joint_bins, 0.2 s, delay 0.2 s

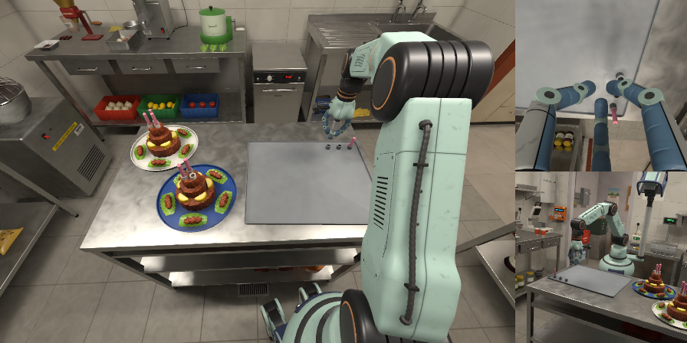R joints 29 33 74 5 65 13, 503 -278 993, 0 0 -100, 73 -69 0, 17, tips 0 -17 146, 14 8 147, -14 8 147. Torso joints 255. Base. Head -20 52. Camera 45 185 1497, 59 -21 -78, -34 -94 0

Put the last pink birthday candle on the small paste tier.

139 147 100 128 139 116 29 128 128 128 128 128 128 128 128 128 128 128 128 128 128 128
